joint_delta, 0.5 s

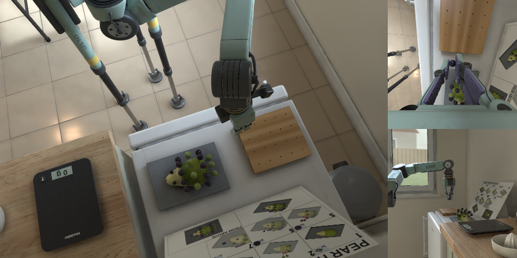R joints -63 114 78 104 72 97 -120, 702 80 996, 8 12 -99, 97 -23 5, 13. Torso joints 618. Base. Camera 861 -132 1699, -30 14 -94, 59 81 -6

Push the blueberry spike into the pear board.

R640529508546528545353497 B500500500
